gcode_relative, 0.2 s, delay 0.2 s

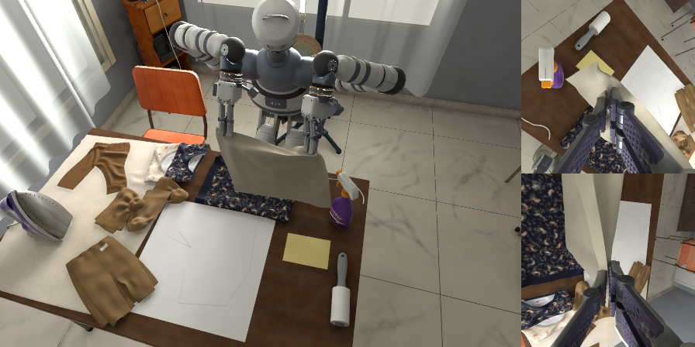R 488 -52 344, 51 -1 -86, 86 0 51, 2. L 489 210 338, 51 1 -86, 61 -71 35, 3. Camera 1167 271 1064, -59 -19 -78, -27 96 -3

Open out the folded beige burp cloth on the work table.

T1 G91 G1 X20.9 Y-0.6 Z-11.8 A0.6 B-2.2 C-0.3 S0.0
T2 G91 G1 X20.6 Y-0.8 Z-18.5 A-0.4 B-1.9 C0.3 S0.0
